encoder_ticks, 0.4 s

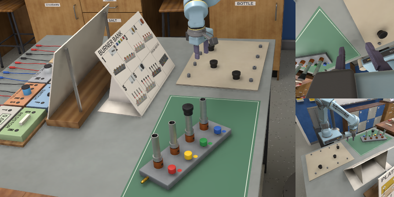R joints 11 35 38 94 -43 70 40, 571 131 170, 0 0 -100, -42 -91 0, 47. Torso joints 517. Base. Camera 257 1522 860, 31 -80 -52, -95 -30 -11
2169,2442,2477,3115,1557,2847,2502,47,517,0,0,2048

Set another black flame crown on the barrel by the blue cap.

2292,2445,2476,3152,1559,2804,2412,47,518,0,0,2048
